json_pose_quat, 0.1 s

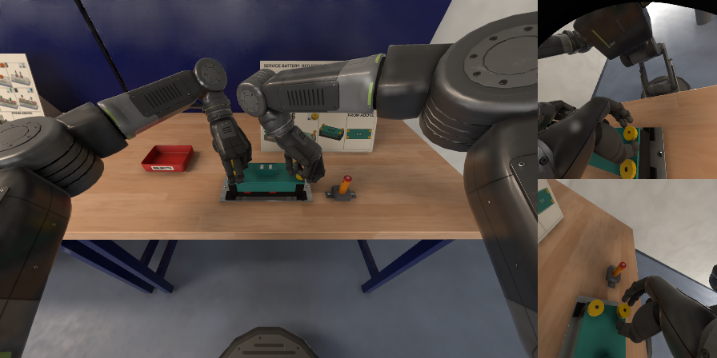R 508 -83 86, 0 0 -100, -38 -92 -1, 34, tips 15 23 124, 24 71 125, 6 72 125, -10 40 66, -21 39 60. L 508 101 86, 0 0 -100, 87 50 0, 34, tips 16 -22 124, 24 -71 126, 6 -71 125, -10 -41 66, -21 -39 60. Base. Head 0 36. Camera 166 1 413, 70 0 -71, 0 -100 0
{"right": {"position": [0.508, -0.083, 0.086], "rotation": [0.002, -0.981, 0.194, -0.002], "gripper": 0.034, "thumb": [0.015, 0.023, 0.124], "index": [0.024, 0.071, 0.125], "middle": [0.006, 0.072, 0.125], "ring": [-0.010, 0.040, 0.066], "little": [-0.021, 0.039, 0.060]}, "left": {"position": [0.508, 0.101, 0.086], "rotation": [0.002, -0.502, -0.865, 0.000], "gripper": 0.034, "thumb": [0.016, -0.022, 0.124], "index": [0.024, -0.071, 0.126], "middle": [0.006, -0.071, 0.125], "ring": [-0.010, -0.041, 0.066], "little": [-0.021, -0.039, 0.060]}, "base": [0.000, 0.000, 0.000], "head": [0.002, 0.621]}

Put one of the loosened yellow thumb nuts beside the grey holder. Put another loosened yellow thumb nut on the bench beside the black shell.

{"right": {"position": [0.508, -0.084, 0.086], "gripper": 0.033, "thumb": [0.015, 0.025, 0.124], "index": [0.024, 0.070, 0.125], "middle": [0.006, 0.070, 0.125]}, "left": {"gripper": 0.033, "thumb": [0.015, -0.024, 0.124], "index": [0.024, -0.069, 0.126], "middle": [0.006, -0.070, 0.125], "ring": [-0.010, -0.041, 0.065]}}
